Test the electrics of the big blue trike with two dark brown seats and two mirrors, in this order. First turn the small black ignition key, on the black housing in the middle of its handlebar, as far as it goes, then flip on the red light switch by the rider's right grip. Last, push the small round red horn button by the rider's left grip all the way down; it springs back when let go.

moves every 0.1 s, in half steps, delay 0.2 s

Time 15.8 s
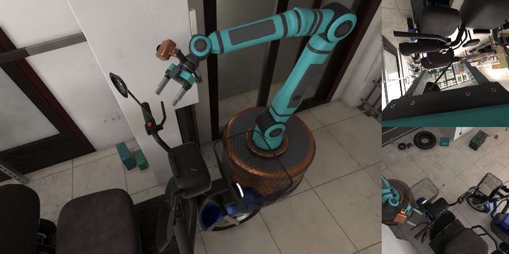C551 R461645410436552443566499425107

R529480518507512493500
R517488510
hold
hold
hold
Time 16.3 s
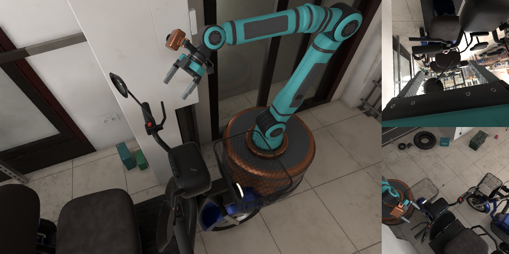C551 R467641413434557452559500419110

hold
hold
hold
hold
hold
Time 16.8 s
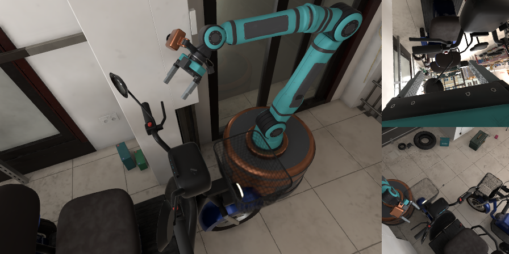C551 R467641413434558452559500419110

hold
hold
hold
hold
hold
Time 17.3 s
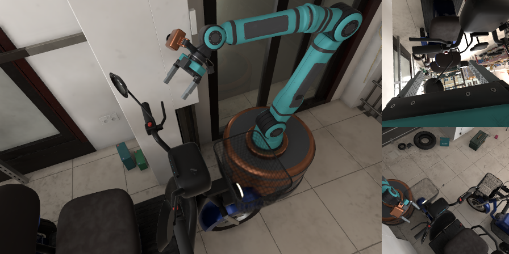C551 R467641413434558452559500419110

done
